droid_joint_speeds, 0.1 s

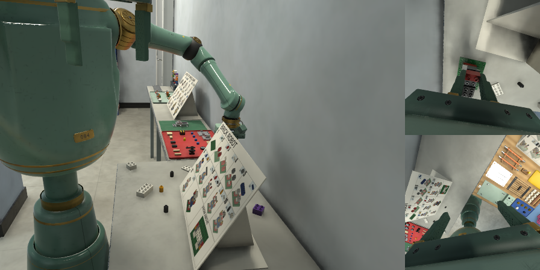R joints 126 30 -105 90 -99 114 -160, 451 -147 528, 0 0 -100, 0 -100 0, 110. L joints 45 79 -80 94 95 -64 -11, 323 501 116, 0 0 -100, -71 -70 0, 31. Torso joints 476. Base. Camera 797 -432 567, -51 79 -34, 83 55 6

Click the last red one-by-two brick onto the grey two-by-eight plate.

[0.00, 0.00, 0.00, 0.00, 0.00, 0.00, 0.00, 0.00, -0.04, -0.04, -0.02, -0.04, -0.05, 0.07, 0.00, 1.00, 0.000, 0.000, 0.000, 0.00]
